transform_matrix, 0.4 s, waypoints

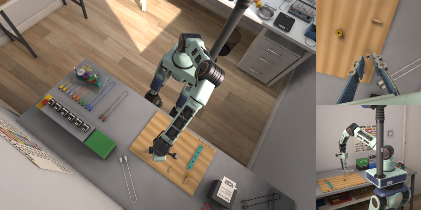R 588 190 103, 0 0 -100, 86 51 0, 26. Base. Camera 781 187 1173, -39 -14 -91, -56 82 11
matrix: -0.506 0.863 -0.004 0.588 0.863 0.506 0.001 0.190 0.003 -0.003 -1.000 0.103; gripper: 0.026
base: 0.000 0.000 0.000

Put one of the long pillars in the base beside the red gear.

matrix: -0.506 0.862 -0.004 0.589 0.862 0.506 0.001 0.189 0.003 -0.003 -1.000 0.088
